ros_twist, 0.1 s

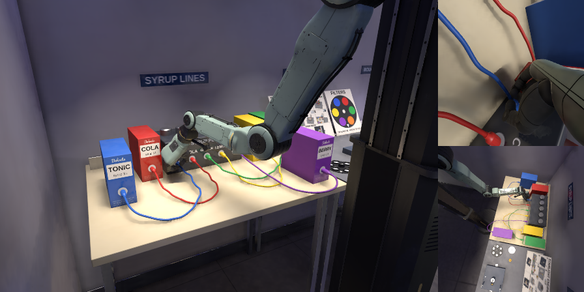R 402 -567 897, -18 -65 -74, 91 17 -38, 0, tips 23 43 129, 25 65 130, 8 54 76, -14 52 67. Base. Camera 454 520 1364, -19 -92 -33, -98 21 -1

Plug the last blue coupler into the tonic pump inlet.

twist: {linear: {x: -0.005, y: 0.016, z: -0.001}, angular: {x: 0.00, y: 0.00, z: 0.00}}
gripper: {position: 0.000}
thumb: {thumb_x: 0.000, thumb_y: 0.000, thumb_z: 0.000}
index: {index_x: 0.000, index_y: 0.000, index_z: 0.000}
middle: {middle_x: 0.000, middle_y: 0.000, middle_z: 0.000}
ring: {ring_x: 0.000, ring_y: 0.000, ring_z: 0.000}
cmd_vel: {linear: {x: 0.000, y: 0.000}, angular: {z: 0.00}}
